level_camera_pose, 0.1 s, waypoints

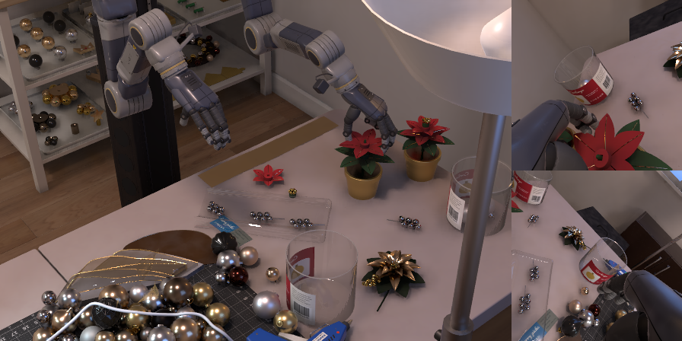R -136 963 1430, 0 100 0, 78 0 -63, 96, tips 15 -12 123, 21 106 124, 4 106 125, -13 107 122, -28 104 102. L 224 1090 1550, -2 100 -6, -91 1 41, 70, tips 15 -6 124, 23 -91 126, 6 -91 125, -10 -43 56, -22 -42 51. Base. Camera 1234, -2 60 80, 100 3 0
R466741607500600500578500437096t500500500i500500500m500500500r500500500l500500500 L556772638498600494409501541070t500500500i500500500m500500500r500500500l500500500 B500500500

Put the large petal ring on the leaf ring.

L556773638498600494409501541056t501488500i500507500m499506500r500501501
